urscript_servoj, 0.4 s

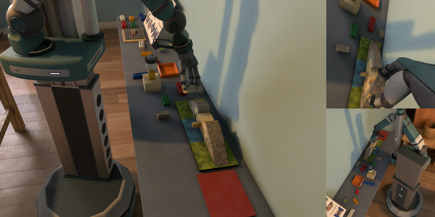R joints -92 36 102 20 -69, 66 555 1024, 56 11 -82, -76 46 -45, 44, tips 15 16 125, 21 75 126, 4 75 125. Torso joints 761. Base. Camera 887 553 1565, -78 -9 -62, -12 99 1
servoj([-1.6068, 0.6370, 1.7872, 0.3413, -1.1984])
rq_move(137)
set_thumb([0.015, 0.016, 0.125])
set_index([0.021, 0.075, 0.126])
set_middle([0.004, 0.075, 0.125])
set_torso([0.761])
set_base([0.000, 0.000, 0.0000])

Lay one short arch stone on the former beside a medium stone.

servoj([-1.6019, 0.6844, 1.7679, 0.2216, -0.9388])
rq_move(176)
set_thumb([0.016, 0.037, 0.121])
set_index([0.020, 0.061, 0.123])
set_middle([0.004, 0.067, 0.123])
set_base([0.000, 0.000, 0.0001])
